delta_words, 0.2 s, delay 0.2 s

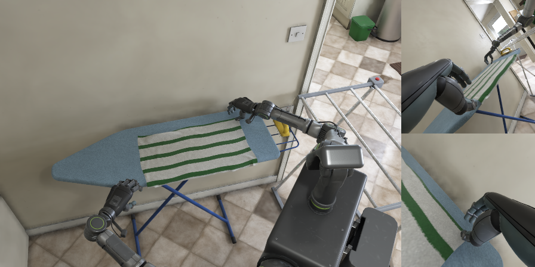R 195 1407 1434, -25 93 27, -63 -37 68, 28, tips 16 33 148, 25 79 149, 5 79 149, -15 79 145, -32 82 130. L -255 1312 853, 28 76 59, -33 65 -69, 44, tips 18 -25 148, 25 -87 149, 5 -86 149, -15 -87 145, -33 -89 130. Camera 2313, 1 74 68, 100 -1 0

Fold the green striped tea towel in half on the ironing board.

R right 9 up 49 near 29 tipaway 3 cw 1 tipleft 2 open 31t500483500i500515500m500514500r500515500l500514500 L right 4 down 12 away 12 tipaway 2 ccw 3 tipright 1 open 14t500507500i500493500m500493500r500494500l500494500
